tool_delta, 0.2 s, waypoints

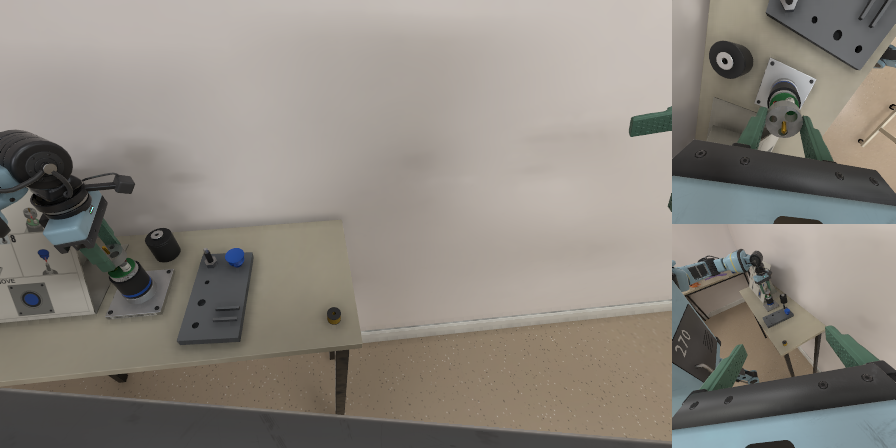R 308 167 248, -86 41 30, 31 -4 95, 110. L -423 458 366, 0 100 0, 28 0 -96, 46. Base. Head 4 46. Camera 601, 0 72 70, 100 0 0

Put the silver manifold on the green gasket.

R500500500 L500500500500499500490 B500500500
